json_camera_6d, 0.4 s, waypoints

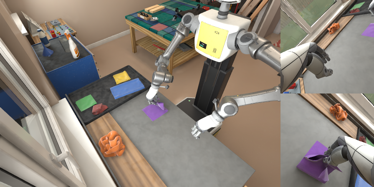R 116 71 1264, 30 53 79, -74 65 -15, 0, tips 17 43 135, 25 56 136, 7 55 136, -11 51 131. L 346 225 949, 7 69 72, 95 -25 15, 30, tips 15 -28 135, 24 -74 136, 6 -74 135, -11 -74 132. Base. Camera 1061, -7 -69 -72
{"right": {"position": [0.116, 0.071, 1.264], "rotation": [0.598, 0.545, -0.588, -0.743, 0.653, -0.151], "gripper": 0.000, "thumb": [0.017, 0.043, 0.135], "index": [0.025, 0.056, 0.136], "middle": [0.007, 0.055, 0.136], "ring": [-0.011, 0.051, 0.131]}, "left": {"position": [0.346, 0.225, 0.949], "rotation": [-0.289, -0.675, 0.679, 0.955, -0.254, 0.154], "gripper": 0.030, "thumb": [0.015, -0.028, 0.135], "index": [0.024, -0.074, 0.136], "middle": [0.006, -0.074, 0.135], "ring": [-0.011, -0.074, 0.132]}, "base": [0.000, 0.000, 0.000]}

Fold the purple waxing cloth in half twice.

{"right": {"position": [0.089, 0.105, 1.272], "rotation": [0.592, 0.550, -0.589, -0.696, 0.717, -0.030], "gripper": 0.000, "thumb": [0.019, 0.060, 0.129], "index": [0.022, 0.045, 0.132], "middle": [0.006, 0.049, 0.133], "ring": [-0.011, 0.052, 0.131]}, "left": {"position": [0.347, 0.225, 0.949], "rotation": [-0.289, -0.675, 0.679, 0.955, -0.254, 0.154], "gripper": 0.030, "thumb": [0.015, -0.028, 0.135], "index": [0.024, -0.074, 0.135], "middle": [0.006, -0.074, 0.135], "ring": [-0.011, -0.073, 0.131]}, "base": [0.000, 0.000, 0.000]}
